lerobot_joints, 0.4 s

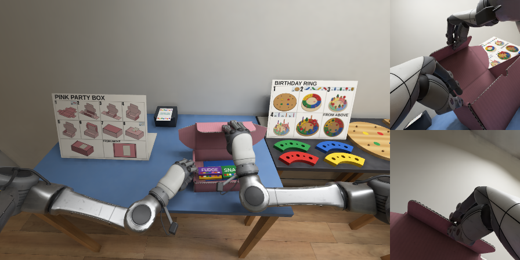R joints 44 51 -83 120 -66 -83 111, 578 -113 1040, 95 15 -26, 26 2 97, 0, tips 17 43 133, 26 57 136, 6 57 136, -11 57 133. L joints 49 48 -100 123 -55 -64 112, 490 9 902, 61 -42 -67, -55 38 -74, 4, tips 17 -41 134, 25 -61 136, 7 -61 136, -11 -61 132. Torso joints 721. Base. Head 0 41. Camera 138 0 1427, 75 0 -66, 0 -100 0
{"right_j1.pos": 43.7, "right_j2.pos": 51.1, "right_j3.pos": -83.2, "right_j4.pos": 120.2, "right_j5.pos": -66.3, "right_j6.pos": -82.6, "right_j7.pos": 111.3, "right_grip.pos": 0, "right_thumb_x.pos": 17.3, "right_thumb_y.pos": 42.6, "right_thumb_z.pos": 133.3, "right_index_x.pos": 25.8, "right_index_y.pos": 56.8, "right_index_z.pos": 136.0, "right_middle_x.pos": 6.1, "right_middle_y.pos": 57.2, "right_middle_z.pos": 135.5, "right_ring_x.pos": -11.1, "right_ring_y.pos": 56.8, "right_ring_z.pos": 132.7, "left_j1.pos": 48.6, "left_j2.pos": 48.2, "left_j3.pos": -100.3, "left_j4.pos": 122.9, "left_j5.pos": -54.8, "left_j6.pos": -63.9, "left_j7.pos": 111.9, "left_grip.pos": 4, "left_thumb_x.pos": 16.9, "left_thumb_y.pos": -40.8, "left_thumb_z.pos": 134.4, "left_index_x.pos": 24.9, "left_index_y.pos": -60.7, "left_index_z.pos": 135.5, "left_middle_x.pos": 6.7, "left_middle_y.pos": -60.7, "left_middle_z.pos": 135.6, "left_ring_x.pos": -11.3, "left_ring_y.pos": -61.5, "left_ring_z.pos": 131.6, "t1.pos": 720.9, "forward.pos": 0.0, "left.pos": 0.0, "turn_left.pos": 0.0, "pan.pos": 0.1, "tilt.pos": 41.4}

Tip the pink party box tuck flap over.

{"right_j1.pos": 46.6, "right_j2.pos": 53.0, "right_j3.pos": -79.3, "right_j4.pos": 128.6, "right_j5.pos": -46.7, "right_j6.pos": -80.7, "right_j7.pos": 103.0, "right_grip.pos": 0, "right_thumb_x.pos": 19.9, "right_thumb_y.pos": 58.6, "right_thumb_z.pos": 127.0, "right_index_x.pos": 23.3, "right_index_y.pos": 47.0, "right_index_z.pos": 132.2, "right_middle_x.pos": 6.5, "right_middle_y.pos": 51.0, "right_middle_z.pos": 132.7, "right_ring_x.pos": -11.4, "right_ring_y.pos": 53.2, "right_ring_z.pos": 130.8, "left_j1.pos": 48.6, "left_j2.pos": 48.2, "left_j3.pos": -100.3, "left_j4.pos": 122.8, "left_j5.pos": -54.9, "left_j6.pos": -63.9, "left_j7.pos": 111.9, "left_grip.pos": 5, "left_thumb_x.pos": 16.9, "left_thumb_y.pos": -39.8, "left_thumb_z.pos": 134.4, "left_index_x.pos": 25.0, "left_index_y.pos": -60.5, "left_index_z.pos": 135.8, "left_middle_x.pos": 6.7, "left_middle_y.pos": -60.8, "left_middle_z.pos": 135.6, "left_ring_x.pos": -11.3, "left_ring_y.pos": -61.3, "left_ring_z.pos": 130.9, "t1.pos": 720.8, "forward.pos": 0.0, "left.pos": 0.0, "turn_left.pos": 0.0, "pan.pos": 0.1, "tilt.pos": 41.4}
